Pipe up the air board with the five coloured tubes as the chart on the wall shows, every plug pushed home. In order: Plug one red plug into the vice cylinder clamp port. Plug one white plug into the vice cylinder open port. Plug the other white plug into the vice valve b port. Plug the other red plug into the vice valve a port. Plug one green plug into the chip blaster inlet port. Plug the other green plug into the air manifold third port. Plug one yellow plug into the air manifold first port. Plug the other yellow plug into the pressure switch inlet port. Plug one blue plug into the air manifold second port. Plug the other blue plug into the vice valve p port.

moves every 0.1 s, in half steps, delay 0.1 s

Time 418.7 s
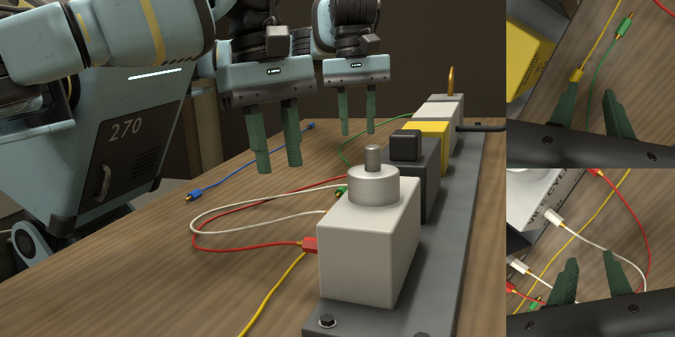C516 R500541388507599484408500460033e425502373 L537547450497598483402500519033e530512533

R467500476500518500500 L462518433500532500500
R470500479500516500500 L466518439500530500500
R473502481500514500500 L471518449498524499500
R480500485500512500500 L478512459498520499500
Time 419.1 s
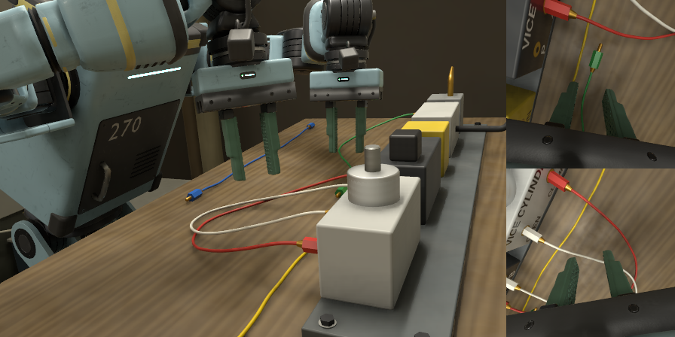C516 R494541383505599484404500472033e418502371 L530551437493598484408500540033e523512520

R483500489499510502500 L483508467500516500500
R488500493 L487506478500510500500
R493500495500504500500 L494504487498506499500
L498504495
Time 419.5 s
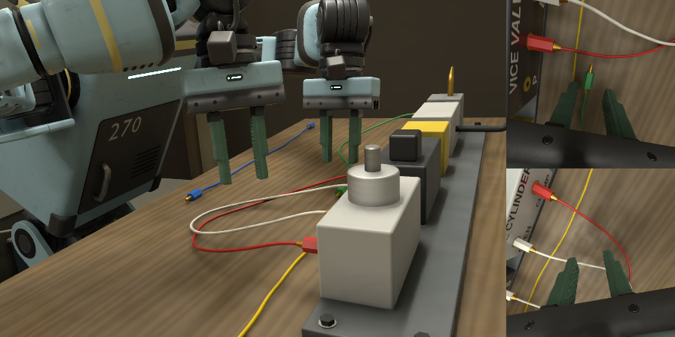C516 R491541382504599483403500477033e416502371 L527552431492598484412500548033e520512515

L498502499500500500500
R500500500 L500500500
hold
L500500500500500500493
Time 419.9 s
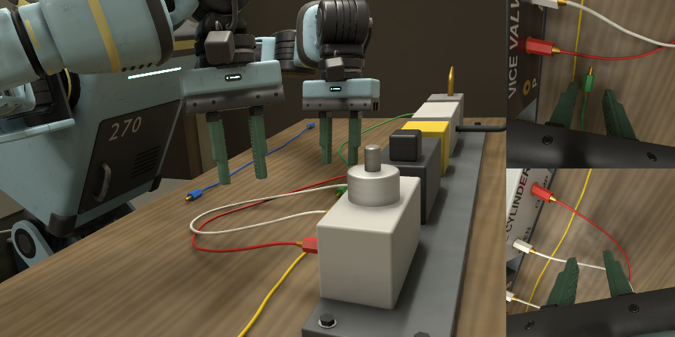C516 R491541382504599483403500477033e416502371 L527553431492598485412500548033e520512515

L500508500
L501518498500498500500
L503526499
L502530501500496500500
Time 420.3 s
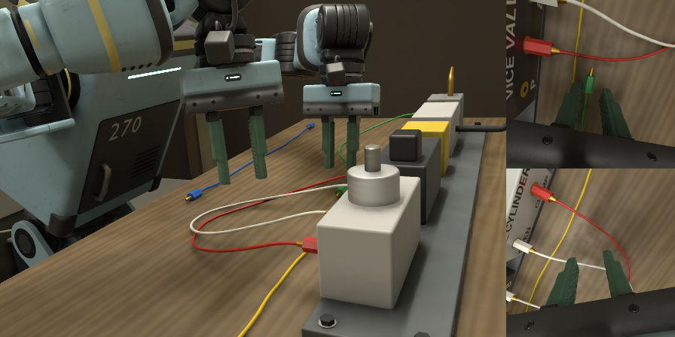C516 R491541382504599483403500477033e416502371 L527556431492598485412500547026e520514514

L502534501
L502534501500496500500
L502530501
L500522500
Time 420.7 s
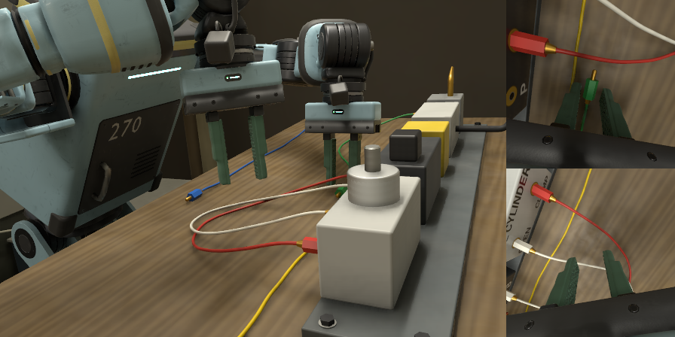C516 R491541382504599483403500477033e416502371 L528563431492598484411500545026e520518515

L500512500
hold
hold
L500500500500498500475
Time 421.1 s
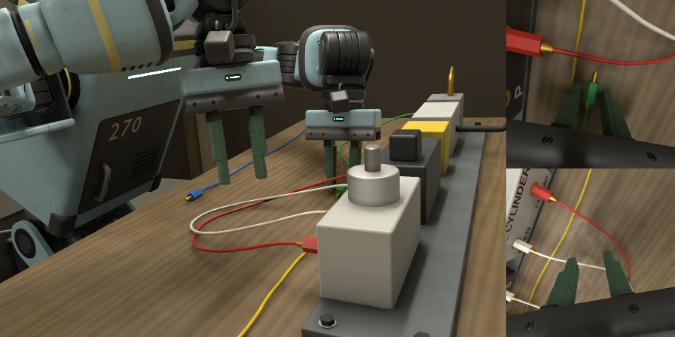C516 R491541382504599483403500477033e416502371 L528564431492598484411500545026e520519515

hold
hold
hold
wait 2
L500496500
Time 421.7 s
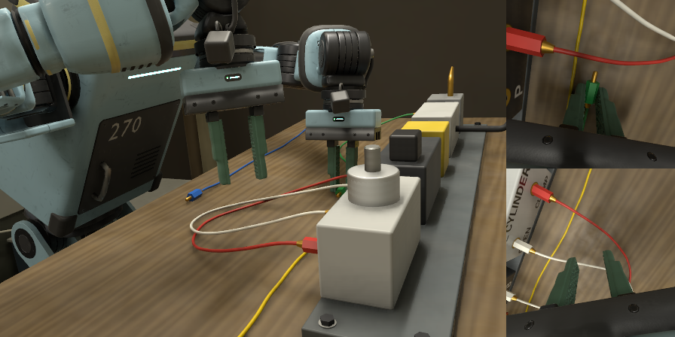C516 R491541382504599483403500477033e416502371 L528564431492598484410500544015e520519515

L500492500
L499482502500496500500
L500472506500492500500
L504466512500486500500
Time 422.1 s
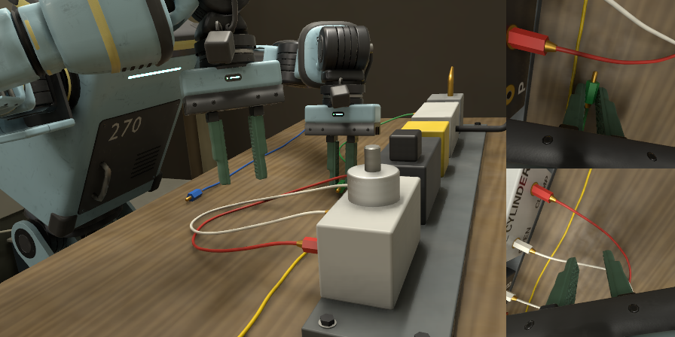C516 R491541382504599483403500477033e416502371 L527561432493598484409500542015e520518516

L508466516500480500500
L513472522500474500500
L517480526500472500500e519488527
L521488528502470501500
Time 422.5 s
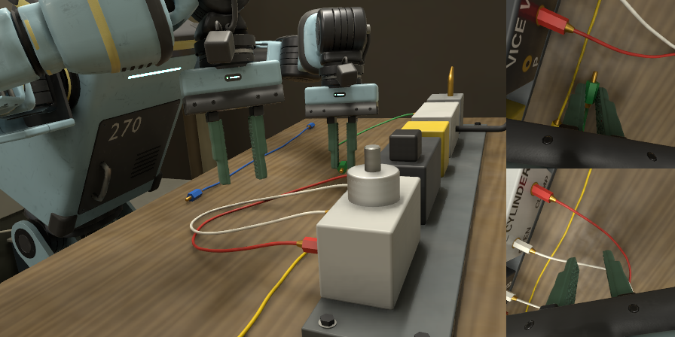C516 R491541382504599483403500477033e416503371 L530555436496598483403500525015e524515521

L521490528502468501500
L520490530500468500500
L521494534500470500500
L521496534500470500500
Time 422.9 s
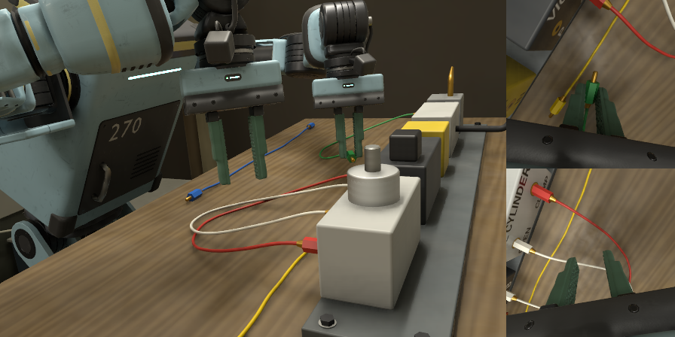C516 R491541382504599483403500477033e416503371 L535553443500598483400500501015e527515528

L521496532500468500500
L522498531500468500500
L522502531500470500500
L520502532500470500500
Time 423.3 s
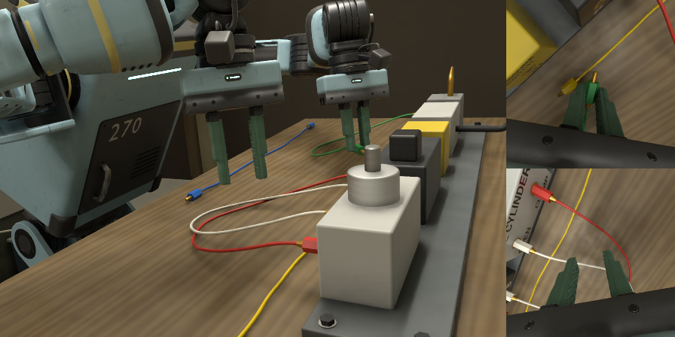C516 R491541382504599483403500477033e416503371 L539552450504598483403500478015e530516534

L518500531502468501500e510496528
L518500531502468501500
L519500533500470500500
L521498534500470500500
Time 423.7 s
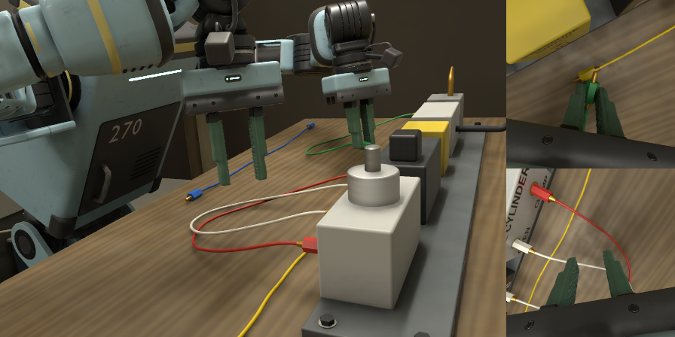C516 R491541382504599483403500477033e416503371 L543552457508598484411500455015e532515540

L521500534500468500500
L521500532500468500500
L523500535500470500500
L524500538500470500500
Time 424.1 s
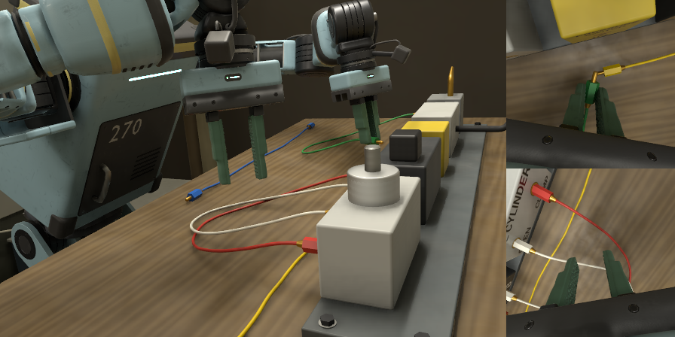C516 R491541382504599483403500477033e416503371 L548552464511598487423500436015e534516546

L525500540500468500500
L526502543500468500500
L527504541500470500500e503496531
L528506537502474501500
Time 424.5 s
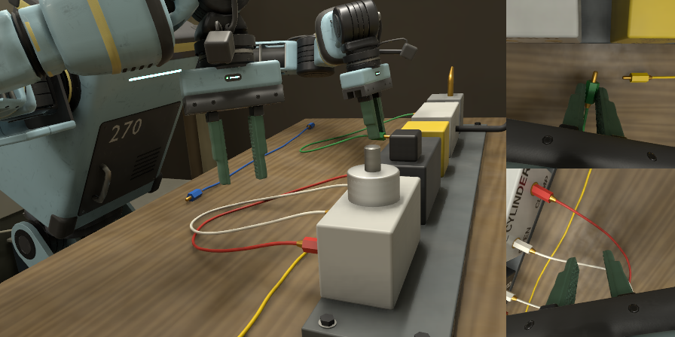C516 R491541382504599483403500477033e416503371 L553553473514598490441500419015e535516553

L527504530500478500500
L527508519500482500500
L528502511500486500500
L522500505500490500500
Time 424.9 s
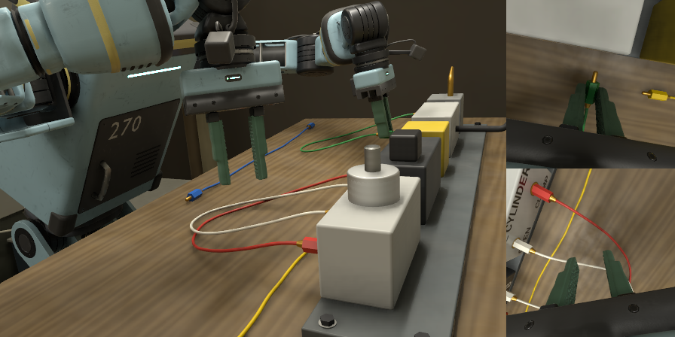C516 R491541382504599483403500477033e416502371 L559554478515598492452500412015e535517556

L513500501
L506500500
hold
hold
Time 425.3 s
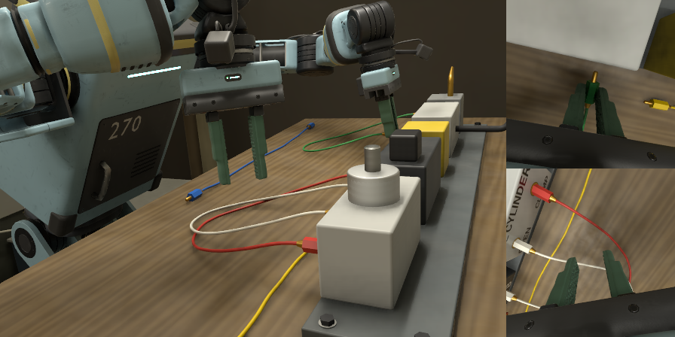C516 R491541382504599483403500477033e416502371 L561554478516598492454500411015e535516556

hold
L501500496
L504500495
L507498492
L509498493
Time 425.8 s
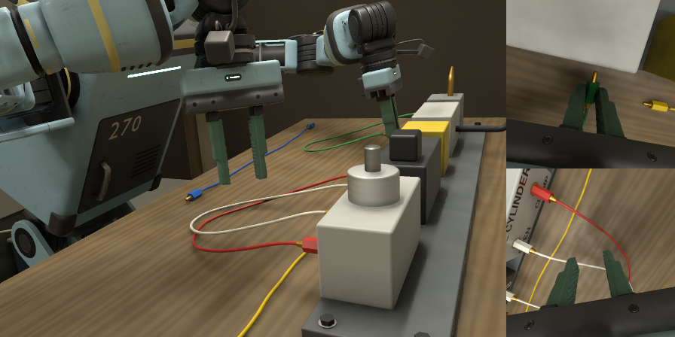C516 R491541382504599483403500477033e416502371 L562554477516598492454500411015e535516555

L507500492
L507500494
L506500496
L508500497
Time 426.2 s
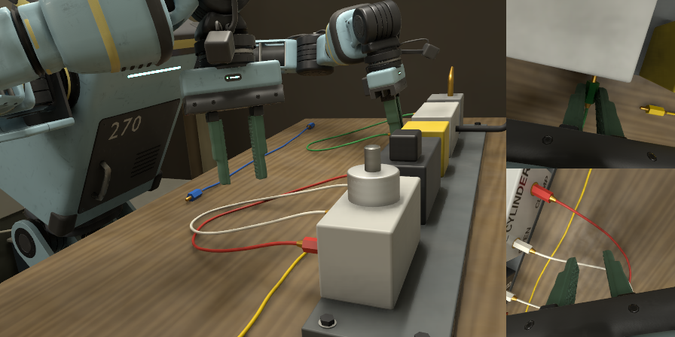C516 R491541382504599483403500477033e416502371 L564554476516598492454500411015e534516553

L508500497
L510500496
L510500491
L509500493
